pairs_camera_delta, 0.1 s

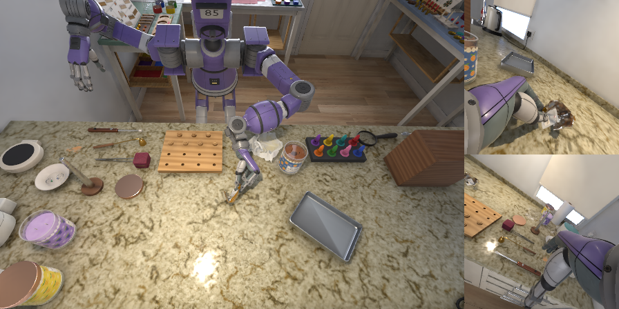R -509 -285 775, -3 58 81, -7 81 -58, 96, tips 15 -12 123, 21 106 124, 4 106 125, -13 107 122. L 27 118 724, -40 91 0, -89 -39 24, 0, tips 13 -38 125, 17 -51 126, 6 -45 63, -10 -43 55. Base. Camera 694, 4 -58 -82

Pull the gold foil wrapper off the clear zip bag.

R: position x=+0 y=+0 z=+0 thumb thumb_x=+0 thumb_y=+0 thumb_z=+0 | L: position x=+1 y=+0 z=+0 rotation rx=-3.7 ry=-1.8 rz=+0.9 grip=+1 thumb thumb_x=+3 thumb_y=-16 thumb_z=-5 index index_x=+2 index_y=+13 index_z=-5 middle middle_x=+0 middle_y=+0 middle_z=+0 ring ring_x=+0 ring_y=+0 ring_z=+0 | base forward=+0 left=+0 turn_left=+0.0
